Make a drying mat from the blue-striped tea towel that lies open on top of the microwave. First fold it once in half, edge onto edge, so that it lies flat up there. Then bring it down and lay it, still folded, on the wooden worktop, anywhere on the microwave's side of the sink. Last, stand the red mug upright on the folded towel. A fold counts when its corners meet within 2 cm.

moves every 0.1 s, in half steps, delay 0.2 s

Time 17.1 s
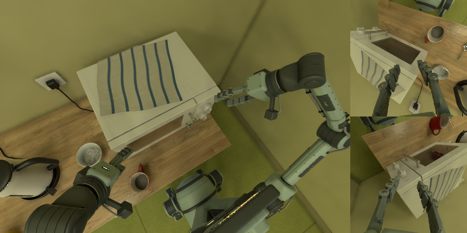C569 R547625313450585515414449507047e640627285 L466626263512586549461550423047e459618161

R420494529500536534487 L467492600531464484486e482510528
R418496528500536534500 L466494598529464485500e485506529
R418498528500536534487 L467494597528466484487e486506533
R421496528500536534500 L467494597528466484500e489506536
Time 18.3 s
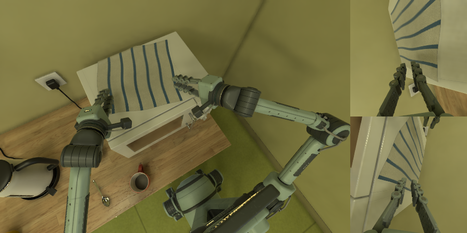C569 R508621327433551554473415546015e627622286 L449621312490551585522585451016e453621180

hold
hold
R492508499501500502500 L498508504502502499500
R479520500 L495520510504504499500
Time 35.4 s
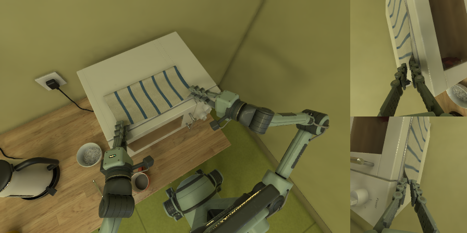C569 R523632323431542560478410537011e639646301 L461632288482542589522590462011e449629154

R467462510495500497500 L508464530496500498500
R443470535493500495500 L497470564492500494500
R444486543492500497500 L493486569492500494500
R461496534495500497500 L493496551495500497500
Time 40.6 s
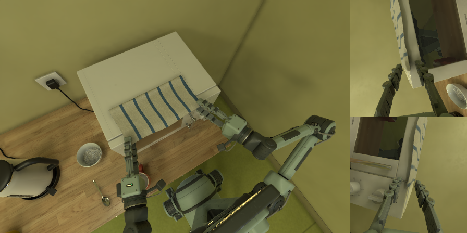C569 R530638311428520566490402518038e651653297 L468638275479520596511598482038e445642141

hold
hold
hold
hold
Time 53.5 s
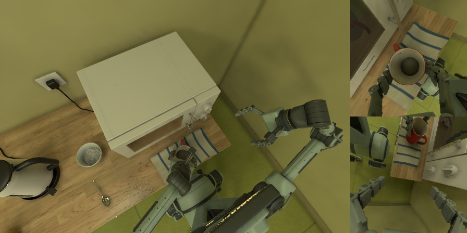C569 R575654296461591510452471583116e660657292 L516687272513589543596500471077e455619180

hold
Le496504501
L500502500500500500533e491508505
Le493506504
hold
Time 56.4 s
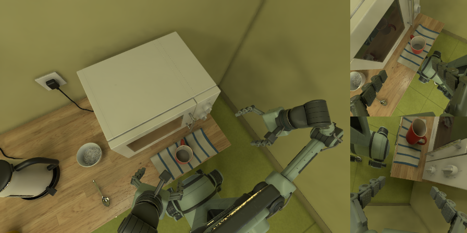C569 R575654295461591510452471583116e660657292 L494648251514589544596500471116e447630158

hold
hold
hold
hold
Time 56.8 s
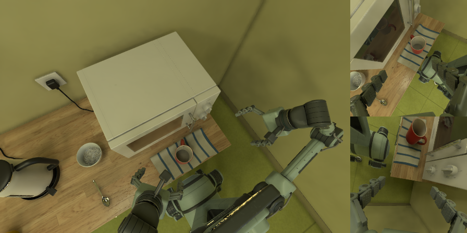C569 R575654295461591510452471583116e660657292 L494648251513589543596500471116e447630158

hold
hold
hold
hold
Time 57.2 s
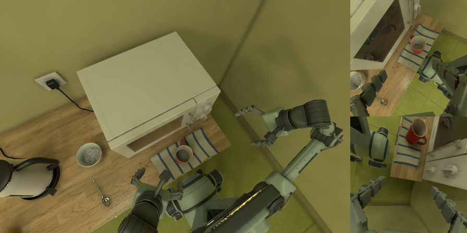C569 R575654295461591510452471583116e660657292 L494648251513589543596500471116e447630158

done
